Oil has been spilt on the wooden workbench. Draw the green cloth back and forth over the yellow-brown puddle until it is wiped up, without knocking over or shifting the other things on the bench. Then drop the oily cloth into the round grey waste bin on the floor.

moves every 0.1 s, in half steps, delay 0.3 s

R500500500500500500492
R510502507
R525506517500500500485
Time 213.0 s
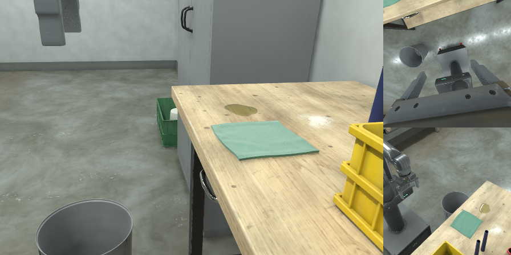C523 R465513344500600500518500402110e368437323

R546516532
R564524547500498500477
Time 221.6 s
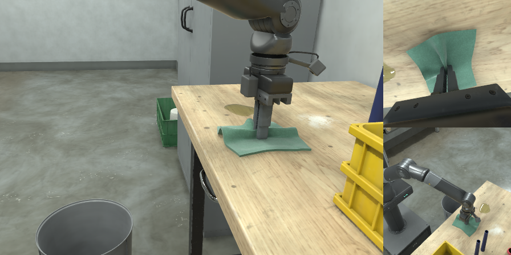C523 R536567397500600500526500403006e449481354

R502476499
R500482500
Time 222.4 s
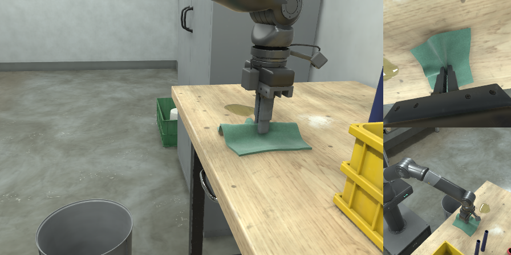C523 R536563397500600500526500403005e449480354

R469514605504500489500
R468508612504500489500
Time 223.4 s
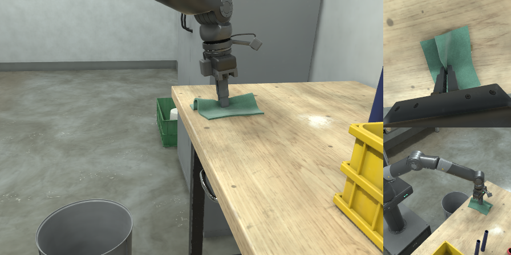C523 R522566446517599504526500403006e439484377

R561508414
R561508417
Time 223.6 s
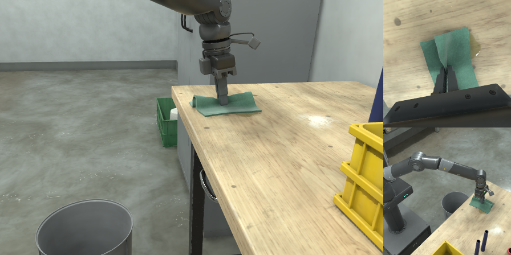C523 R522566448517599504526500403005e439487379

R547508436
R514508483
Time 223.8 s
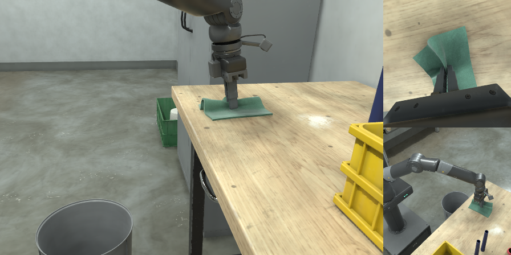C523 R529566439517598505526500403005e442487376

R478508532
R448508568
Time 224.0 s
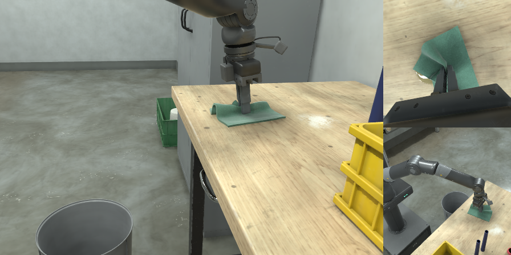C523 R534566433517598505526501403005e445487372

R436508580
R440508579
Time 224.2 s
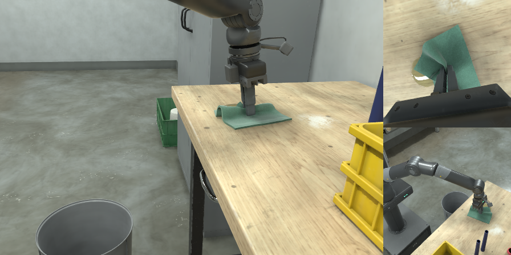C523 R536566430517598505525501403006e446487370

R455506560
R491506513
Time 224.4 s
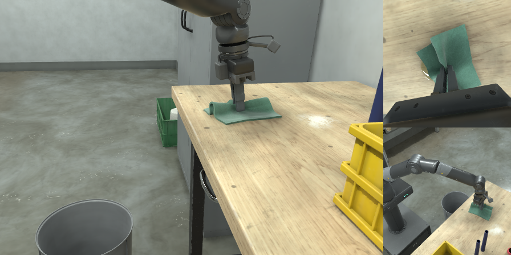C523 R529566439517598505526500403006e443487374

R526506461
R551508425
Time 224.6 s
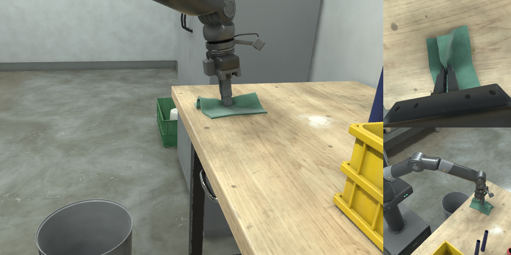C523 R523566447517598504526500403006e440487378

R561510412
R560510415
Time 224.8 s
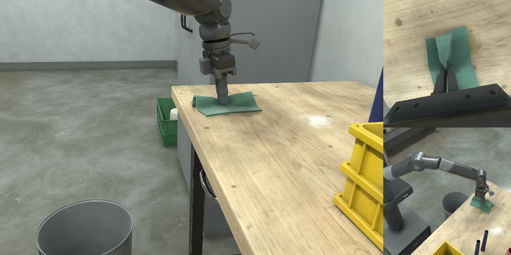C523 R523566447517598505526500403005e439488380

R548510432
R520510486
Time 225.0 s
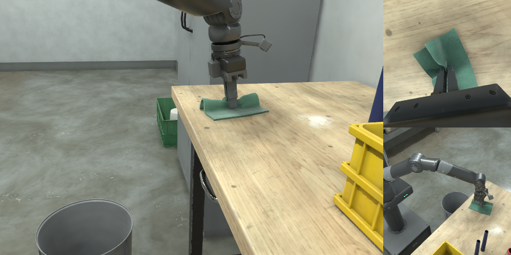C523 R529566439517598505526500403005e442487376

R495510542
R476510582
